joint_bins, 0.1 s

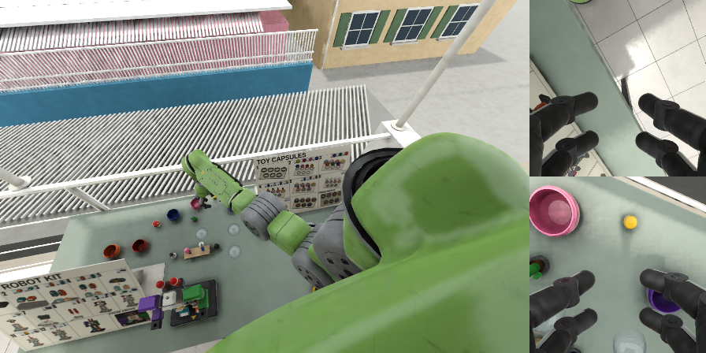R joints -15 7 55 28 145 109 -112, 557 -71 96, 0 0 -100, 2 -100 0, 36, tips 18 -26 146, 18 26 146, -18 26 146, -18 -26 146. L joints 61 -25 64 68 129 136 16, 257 518 141, 0 0 -100, -62 78 0, 32, tips 18 24 147, 18 -24 147, -18 -24 146, -18 24 147. Torso joints 833. Base. Camera 93 -38 850, 48 -32 -82, -55 -84 0

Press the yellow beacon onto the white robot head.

129 134 120 126 131 123 130 72 128 128 128 128 128 128 128 128 128 128 128 128 128 128 128 128 128 128 128 64 128 128 128 128 128 128 128 128 128 128 128 128 128 128 128 128
